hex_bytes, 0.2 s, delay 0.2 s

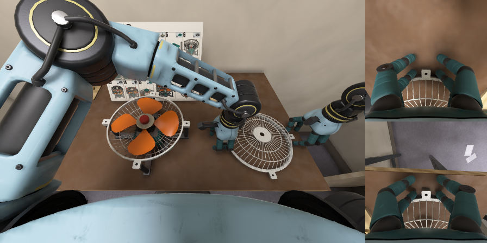R 444 429 209, 0 100 0, 5 0 -100, 39, tips 19 -28 131, 19 27 131, -19 28 131, -19 -28 131. L 135 429 192, 0 100 0, -6 0 100, 39, tips 19 28 131, 19 -28 131, -19 -28 131, -19 29 131. Base. Head 0 57. Camera 444, 0 84 54, 100 0 0

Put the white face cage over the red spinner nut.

80080175E800800800A4E80080080080080080080080080080080080080280175E800800800A50800800800800800800800800800800800800800800800800800
